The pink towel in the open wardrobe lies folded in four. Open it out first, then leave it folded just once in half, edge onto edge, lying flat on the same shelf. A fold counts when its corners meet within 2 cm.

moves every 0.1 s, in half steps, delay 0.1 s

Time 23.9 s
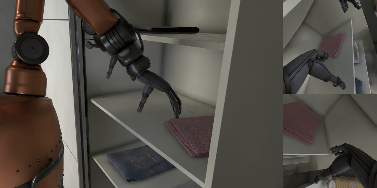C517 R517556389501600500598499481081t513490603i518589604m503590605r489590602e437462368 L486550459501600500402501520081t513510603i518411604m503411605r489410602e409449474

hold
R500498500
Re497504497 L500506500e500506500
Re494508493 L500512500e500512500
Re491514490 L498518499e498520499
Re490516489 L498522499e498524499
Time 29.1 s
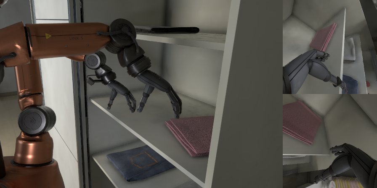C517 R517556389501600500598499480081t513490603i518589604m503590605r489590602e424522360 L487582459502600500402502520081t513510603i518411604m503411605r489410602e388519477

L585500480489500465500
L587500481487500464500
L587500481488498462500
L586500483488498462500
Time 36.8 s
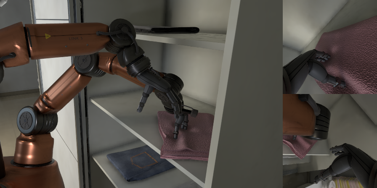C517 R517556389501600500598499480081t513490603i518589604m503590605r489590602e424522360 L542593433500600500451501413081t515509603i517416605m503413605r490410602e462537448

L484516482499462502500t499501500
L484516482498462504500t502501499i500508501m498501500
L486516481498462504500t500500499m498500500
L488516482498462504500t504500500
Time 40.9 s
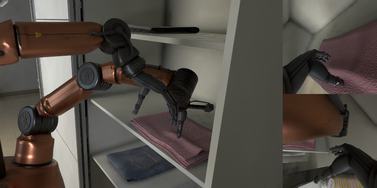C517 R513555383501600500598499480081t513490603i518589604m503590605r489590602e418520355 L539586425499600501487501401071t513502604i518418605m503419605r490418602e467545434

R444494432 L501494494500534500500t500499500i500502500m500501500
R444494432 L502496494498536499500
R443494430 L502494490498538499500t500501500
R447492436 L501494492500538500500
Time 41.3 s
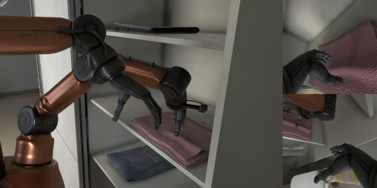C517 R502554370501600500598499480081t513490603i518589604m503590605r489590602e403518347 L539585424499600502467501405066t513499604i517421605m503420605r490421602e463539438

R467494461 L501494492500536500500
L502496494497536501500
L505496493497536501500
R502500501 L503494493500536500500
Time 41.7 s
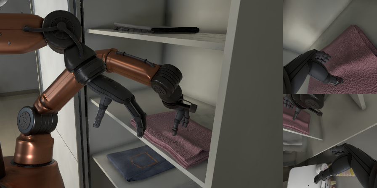C517 R493553359501600500598499480081t513490603i518589604m503590605r489590602e395518343 L539584422499600501440501420066t513500604i517421605m503421605r490421602e459535443

L501494492500536500500
L501496492500536500500
L504496491497536501500
L505496489497536501500
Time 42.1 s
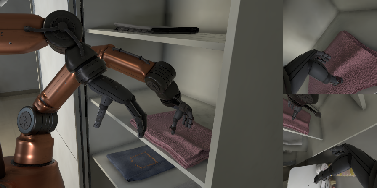C517 R493553359501600500598499480081t513490603i518589604m503590605r489590602e395518343 L540583420500600502421501439066t513500604i517421605m503421605r490421602e456532448

L506498487498536499500
L506500487500536500500
L506500487499536502500
L506500485499536502500
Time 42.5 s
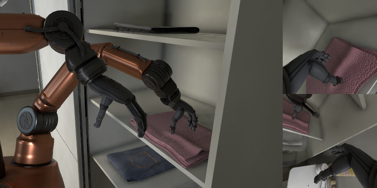C517 R494553359501600500598499480081t513490603i518589604m503590605r489590602e395518343 L541583417500600501407500463066t513500604i517421605m503421605r490421602e455530452

L507502483499536502500
L508502482499536502500
L510502482497538501500
L510504482497536501500
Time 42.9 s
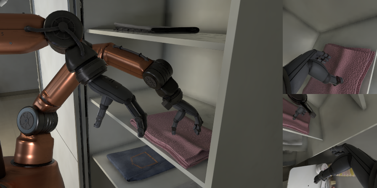C517 R494553359501600500598499480081t513490603i518589604m503590605r489590602e395518343 L543583414499600501401499489066t513500604i517421605m503421605r490421602e455531455

L509504480499536502500
L510504478500536500500
L509504480500536500500
L509504480499536502500
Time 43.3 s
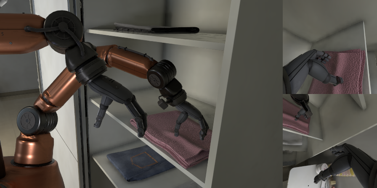C517 R494553359501600500598499480081t513490603i518589604m503590605r489590602e395518343 L545584410498600502401498516066t513500604i517421605m503421605r490421602e458533458

L509504480499536502500
L511504481499536502500
L509506480499536502500
L508504482497534501500
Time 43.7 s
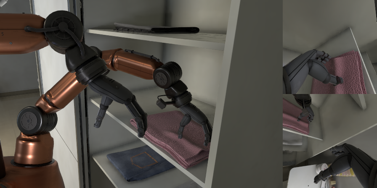C517 R494553359501600500598499480081t513490603i518589604m503590605r489590602e395518343 L547585405498600502409497542066t513500604i517421605m503421605r490421602e463538459

L506502487497522501500
hold
hold
hold
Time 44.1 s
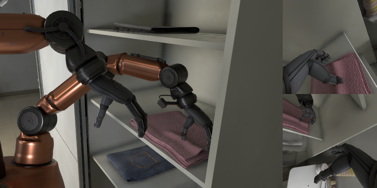C517 R494553360501600500598499480081t513490603i518589604m503590605r489590602e395518343 L549586403497600501417497556066t513500604i517421605m503421605r490421602e467542460

hold
hold
L498500499
hold
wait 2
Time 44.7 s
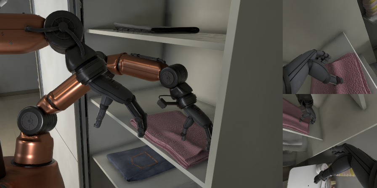C517 R494553359501600500598499480081t513490603i518589604m503590605r489590602e395518343 L548586403497600501417497556066t513500604i517421605m503421605r490421602e466542460

L493522501e502504512
L488542502
L492540503
L497524501
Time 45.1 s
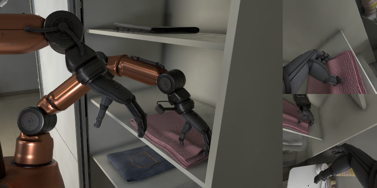C517 R494553360501600500598499480081t513490603i518589604m503590605r489590602e395518343 L547591403497600501417497556066t513500604i517421605m503421605r490421602e466542462

L499514502
hold
Lm500501500
hold
Lt500494500i500506500m500505500r500506500
hold
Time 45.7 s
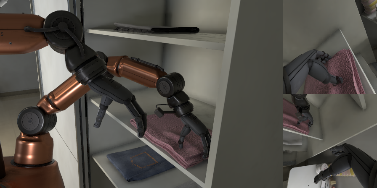C517 R493553359501600500598499480081t513490603i518589604m503590605r489590602e395518343 L547593403498600501417497556066t512500604i517421605m503421605r490421602e466542462

Li500505500m500505500
Lt500491500i500503500m500502500r500506500
Lt501478499i500510500m500505500r500506500
Lt502466495i500517498m500509499
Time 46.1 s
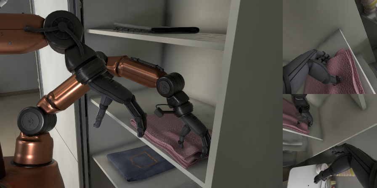C517 R493553360501600500598499480081t513490603i518589604m503590605r489590602e395518343 L547593403498600501417497556058t512497604i517427605m503426605r490427602e466542462

Lt503466493i500518498m500510499r500505500
Lt503470491i500518496m500512498r500508500
Lt503480493i500516497m500511499r500511500
Lt502486495i499515496m500510499r500510500
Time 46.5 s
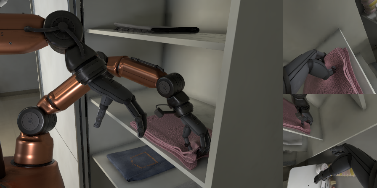C517 R494553359501600500598499480081t513490603i518589604m503590605r489590602e395518343 L547593403498600501417497556012t513465599i518443604m503439603r490435602e466542462

L500504500502500501500t502489497i499513497m500507500r500509500
Lt502488495i499514496m500506499r500508500
Lt503485493i500515495m500506499r500507500
Lt503483492i500516495m500506499r500506500
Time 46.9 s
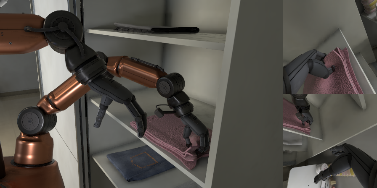C517 R493553359501600500598499480081t513490603i518589604m503590605r489590602e395518343 L547593403498600502417497556005t513464600i517446604m503447603r490445602e467542462

L499506502t503482492i500516495m500506499
Lt503482491i499517494r500505500
Lt503481490i499518493m501507497r500505499
Lt503480490r500505499
L499496502r501507497
L499476502503496499500m500507497
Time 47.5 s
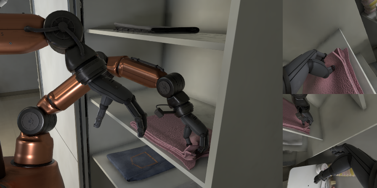C517 R493553359501600500598499480081t513490603i518589604m503590605r489590602e395518343 L547593403498600502417497556003t514464601i519448605m504449604r489448603e466542462

L498460499505494498500m500508497
L499452497506494496500i497517493r500505498
L501462498t502479489
L500482500i498518493
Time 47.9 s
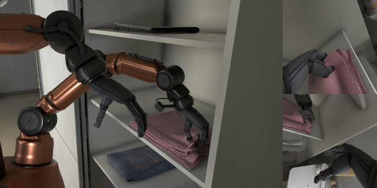C517 R494553359501600500598499480081t513490603i518589604m503590605r489590602e395518343 L547586403499600505415497553003t513464601i518449605m504449604r490449602e465540460

hold
Lt504478489i502518493m500508497
hold
Lt504477488
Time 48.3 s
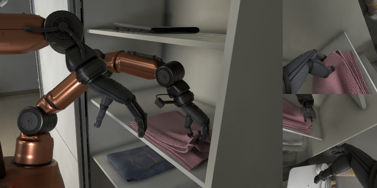C517 R494553360501600500598499480081t513490603i518589604m503590605r489590602e395518343 L547584403499600505415497553003t512465602i515449605m503449604r489450602e465540459

Lm501508497
Li498518492
L497494503502498496500
L487480516502490486500m500509496
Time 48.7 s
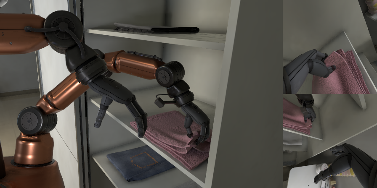C517 R494553360501600500598499480081t513490603i518589604m503590605r489590602e395518343 L547584403499600505415497553002t515465602i521450605m504450605r489450602e465540459

L476464529500484474500t500476487i492515494
L471456536499480467500
L472458538501480468500i493516493
L473460536501480468500t503475487i497518492
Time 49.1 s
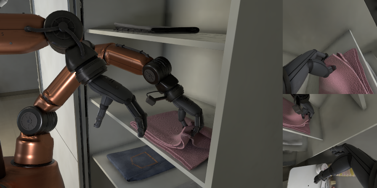C517 R493553360501600500598499480081t513490603i518589604m503590605r489590602e395518343 L543578408515599506411511544002t514465602i519450605m503451605r489451602e454531463

L473460536501480468500i499519492
L471458536501480468500
L473460536501480468500m501509496
L472462540501480468500
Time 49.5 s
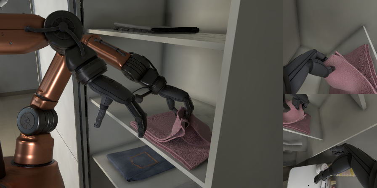C517 R494553360501600500598499480081t513490603i518589604m503590605r489590602e395518343 L538569416537592511411532531002t512465602i513450605m503450605r489451602e439522466

L469464546499482471500
L461468559495486481500
L454474571494492489500
L450480581492494492500
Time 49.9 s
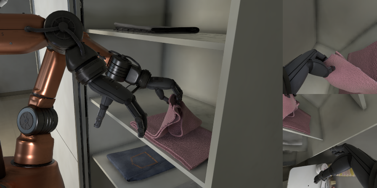C517 R494553359501600500598499480081t513490603i518589604m503590605r489590602e395518343 L532562426553584515415550520002t512464602i514449605m503450606r489451602e426519471

L449482582492494494500
L446480583493494495500
L446480583493494495500
L448482584492494494500
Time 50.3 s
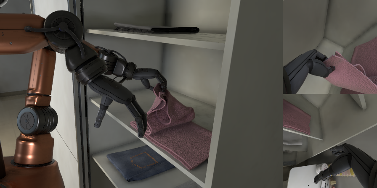C517 R494553359501600500598499480081t513490603i518589604m503590605r489590602e395518343 L521557444556581513418555513002t512464602i514449605m503450606r489451602e408519480

L448486584493492497500
L447496582501488503500e426512505
L448506580509482508500e438510497
L451516577516478513500
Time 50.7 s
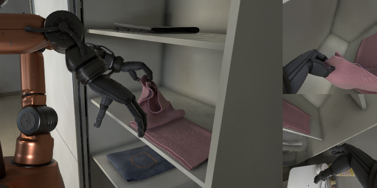C517 R494553360501600500598499480081t513490603i518589604m503590605r489590602e395518343 L509555462557581514418557506002t511464602i514449605m503450606r489451602e391522484

L452522580519478517500t505475487i503520492
L452524580518476519500
L450524579519476517500m501510495
L450526579519476517500i502520491
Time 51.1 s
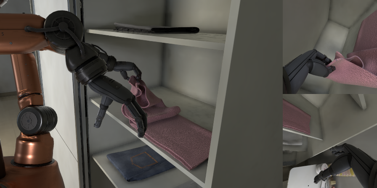C517 R494553360501600500598499480081t513490603i518589604m503590605r489590602e395518343 L498559479544584532412547499002t512465603i515450606m503450606r489451602e381524483

L451528577516476518500
L454532576508478521500m500510495
L456538575499478523500
L459546574490480524500
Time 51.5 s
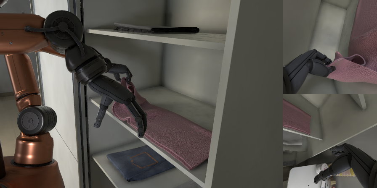C517 R494553360501600500598499480081t513490603i518589604m503590605r489590602e395518343 L489565494529584546408538490002t512465603i514450605m504450605r489452601e376525481

L460550572483480525500t505474486
L462552568481480524500
L464552563483482523500
L470548554489488515500
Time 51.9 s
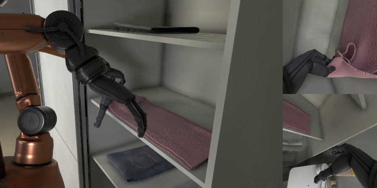C517 R494553360501600500598499480081t513490603i518589604m503590605r489590602e395518343 L478577512504592539406516471002t512465603i514451605m503451605r489452601e377525481

L475544543
L476542535
L482538527e498502504
L489522515499500502500
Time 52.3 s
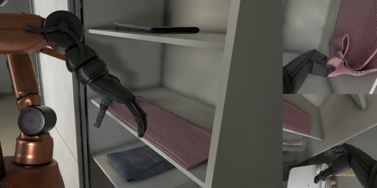C517 R494553359501600500598499480081t513490603i518589604m503590605r489590602e395518343 L472587521496594535406509466002t512466603i514451605m503451605r489452601e378524481

hold
hold
L500500500
hold
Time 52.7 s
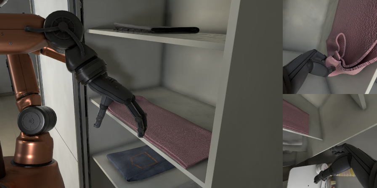C517 R494553359501600500598499480081t513490603i518589604m503590605r489590602e395518343 L470590523495594534406508466002t512466603i514451605m503451605r489452601e378525482

L500502504
L502504512
L503506519
L501508522
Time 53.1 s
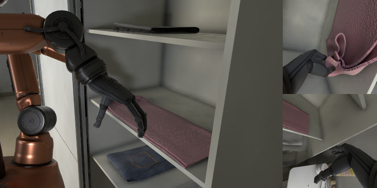C517 R494553359501600500598499480081t513490603i518589604m503590605r489590602e395518343 L471590525495594534406508466002t512466603i514451605m503451605r489452601e378525483

L500508520t505474486i502519492
L502504512t503483492i502514495m500506497r500501500
L500502504t501500499i502501499m500498499r500495501
Lt499509501i500495500m500494500r500493501
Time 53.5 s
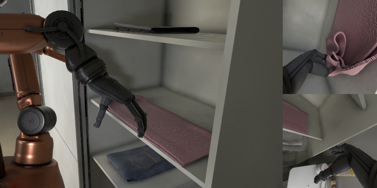C517 R493553359501600500598499480081t513490603i518589604m503590605r489590602e395518343 L471591528495594534406508466003t513466603i517451605m503451605r489452601e380524483

Lt500510501i501494500r500493501
Lt500509501m500495501r500495500
Li500496500m500498500r500498500
Lt500501500m501500500
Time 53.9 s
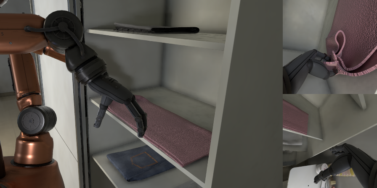C517 R494553360501600500598499480081t513490603i518589604m503590605r489590602e395518343 L471592528495594534406508466018t513476604i518446605m503445605r489444602e380524483

Lt500503500i500492500m500496500r500496500
hold
Li501493501
Lm500499500
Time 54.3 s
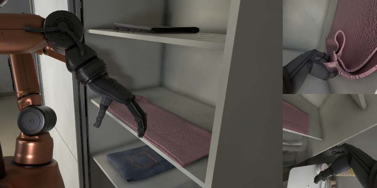C517 R494553360501600500598499480081t513490603i518589604m503590605r489590602e395518343 L471592528495594534406508466026t512479604i518440605m503441605r489441602e380524483

Lt500505500i500493500m500496500r500496500
Lm500496500
Li500495500
hold
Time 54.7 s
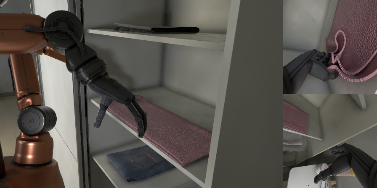C517 R494553360501600500598499480081t513490603i518589604m503590605r489590602e395518343 L471592528495594534406508466035t512483604i518433605m503438605r489437602e380524483

L498498504501496498500i500499500
L491492516501484498500i500501500
L485484524501474498500t501501500m500499500r500499500
L483480523498472495500i500503500
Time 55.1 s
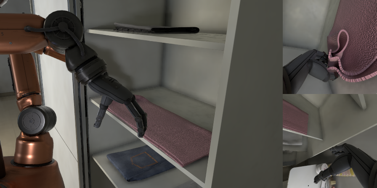C517 R494553360501600500598499480081t513490603i518589604m503590605r489590602e395518343 L470591530493594534409509459037t512484604i518433605m503437605r489437602e381524482

L485478515495474491500t500503500i500501500m500497500r500497500
L486476503492474488500
L487476494489476486500t500504500i500498500m500496500r500496500
L489476491487478484500
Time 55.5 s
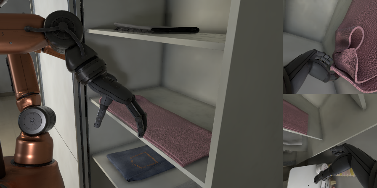C517 R494553360501600500598499480081t513490603i518589604m503590605r489590602e395518343 L467587532493595530418512443039t513486604i518434605m503435605r489434602e380523480

L489474491487478484500t500504500i500497500m500496500r500496500
L489474491487478484500m500498500
L490478493489480486500i500498500
L495488496492488492500
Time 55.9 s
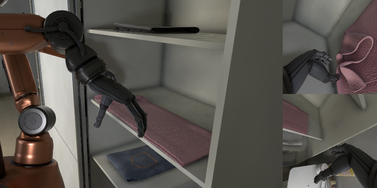C517 R494553360501600500598499480081t513490603i518589604m503590605r489590602e395518343 L464581530502598519432515428047t512491604i518431605m503431605r489430602e375524478

hold
hold
hold
hold
L488526482492504499500t500498500i500501500m500501500r500503500
